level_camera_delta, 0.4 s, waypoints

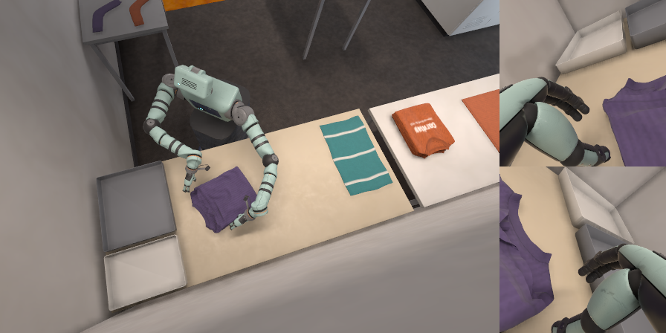R -300 1331 364, -4 100 -8, -46 -9 -89, 61, tips 12 3 104, 18 76 105, 3 76 105. L -48 1328 165, -32 94 10, 65 14 74, 44, tips 13 -11 105, 18 -68 106, 4 -67 105. Base. Camera 1430, 2 94 34, 100 -3 0

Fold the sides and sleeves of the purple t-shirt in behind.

R501501498501501499501t500499500i500500500m500499500 L419472476484526464499t500501500i500500500m500499500
